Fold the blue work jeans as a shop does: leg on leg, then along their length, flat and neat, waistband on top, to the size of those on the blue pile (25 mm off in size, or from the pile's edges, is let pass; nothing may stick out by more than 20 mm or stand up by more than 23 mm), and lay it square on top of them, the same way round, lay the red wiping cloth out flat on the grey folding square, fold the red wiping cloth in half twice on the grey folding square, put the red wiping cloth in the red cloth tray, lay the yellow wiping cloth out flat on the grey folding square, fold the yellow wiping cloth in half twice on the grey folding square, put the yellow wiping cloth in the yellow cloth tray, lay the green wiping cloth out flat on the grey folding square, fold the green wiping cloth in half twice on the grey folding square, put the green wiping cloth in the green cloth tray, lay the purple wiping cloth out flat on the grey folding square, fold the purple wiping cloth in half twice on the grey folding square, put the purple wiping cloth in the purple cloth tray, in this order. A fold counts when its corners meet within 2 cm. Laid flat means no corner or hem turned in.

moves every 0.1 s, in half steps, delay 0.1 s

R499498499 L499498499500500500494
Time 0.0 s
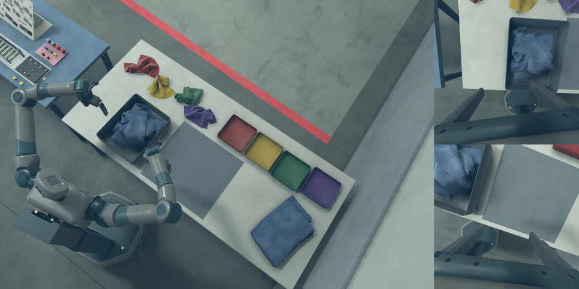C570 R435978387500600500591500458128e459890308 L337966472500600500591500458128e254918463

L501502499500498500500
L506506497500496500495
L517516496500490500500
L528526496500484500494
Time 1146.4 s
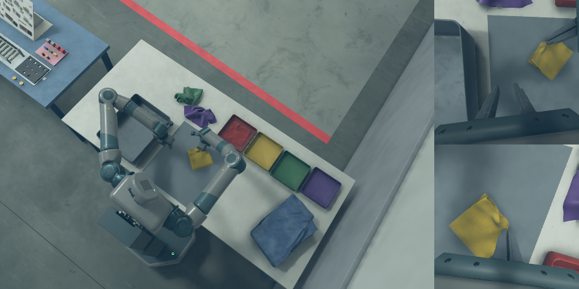C570 R501999439498600496547505588004e542934381 L441999435508600496588491453040e363930473

R497506489
R497506489
hold
hold
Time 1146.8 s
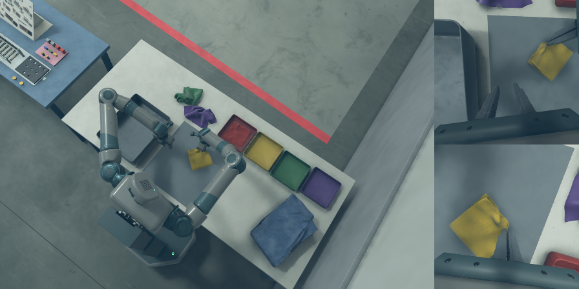C570 R501999438498600496547504588004e543933381 L441999435508600496588491453040e363930473

hold
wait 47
R500502494499500501500
R498498493
R498490493494500503500
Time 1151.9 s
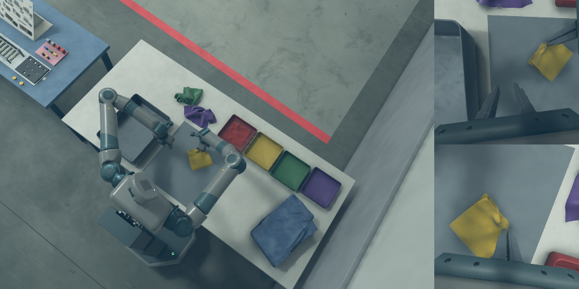C570 R501999438497600496547505588004e543933381 L441999435508600496588491453040e363930473

R495480493494500503500e494494503
R497470494492500503500
R497464494493500505500
R497460492490500505500
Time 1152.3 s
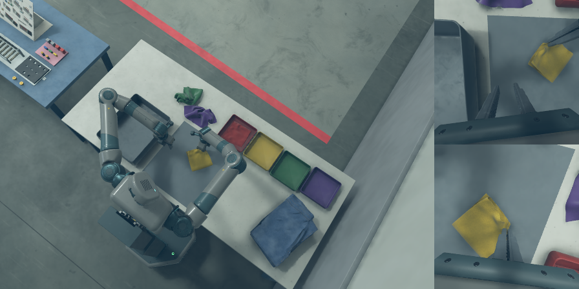C570 R500999437496600493547508588003e543932381 L442999435508600496588491453040e362930473

R498458490490500505500
R497454489490500505500
R495450487489500506500
R494450486489500506500
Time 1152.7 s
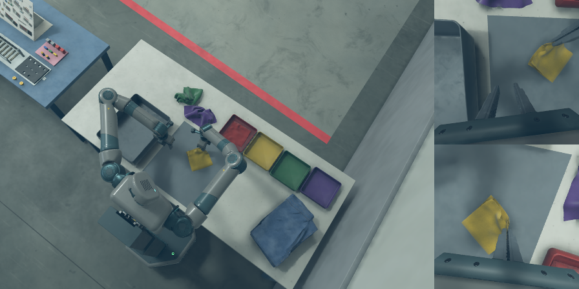C570 R500999436493599488547514587003e543930380 L442999435508600496588491453040e362930472

R494456486490500505500e499486499
R495464487493500505500
R498472490494500503500
R498482493
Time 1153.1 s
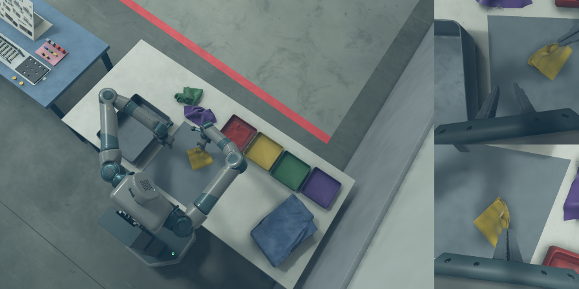C570 R499999435491598483546519586003e543927379 L442999435508600496588491453040e362930473

hold
hold
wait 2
R500492494
R497484492
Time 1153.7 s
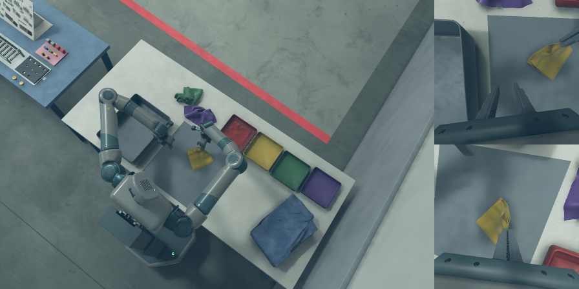C570 R499999434490598482546521586003e543927379 L442999435508600496588491453040e362930473

R497470489
R495458487501500499500
R494448486e502462489
R492442485504500498500
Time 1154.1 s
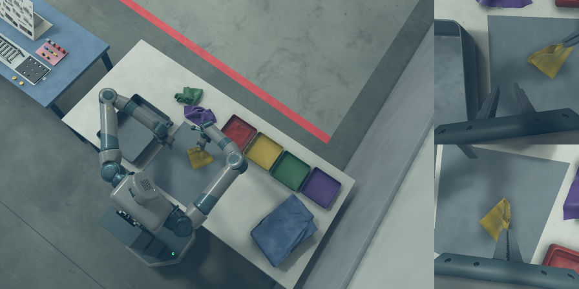C570 R498999433490598482546521586003e544924378 L442999435508600496588491453040e362930473

R494438486
R495438487504500498500
R500440492504500498500
R503444494504500498500
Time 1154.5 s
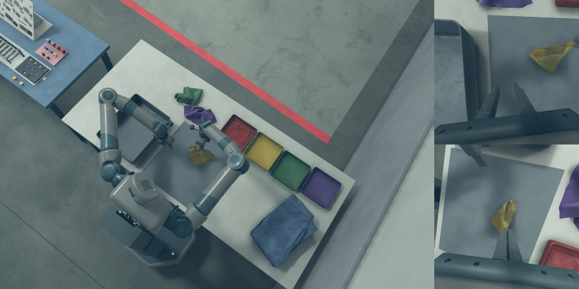C570 R497999432491598484546518587003e545917376 L441999435508600496588491453040e362930473

R503444497506500497500e498462487
R501444499506500497500
R500444500507500495500
R499448501507500495500
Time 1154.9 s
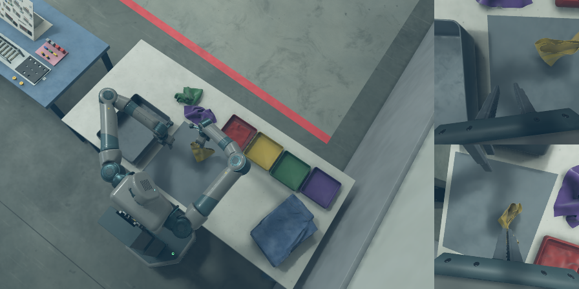C570 R497999432493599487547515587003e545911373 L442999435508600496588491453040e362930473

R500452503508502497500
R503456503508504497500
R507460507507510495500
R510462509506516497500e493474493
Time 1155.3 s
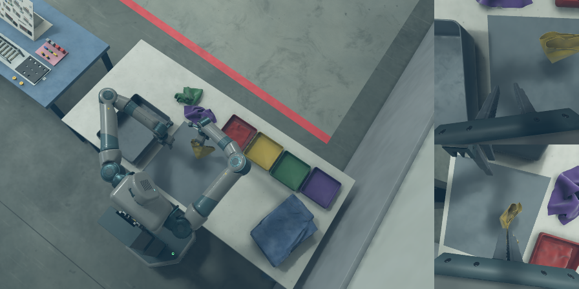C570 R497999432495599491548511587003e545905371 L441999435508600496588491453040e362930473

R516464515503522497500
R519466520503528497500
R524470522503530497500
R525472523506534497500
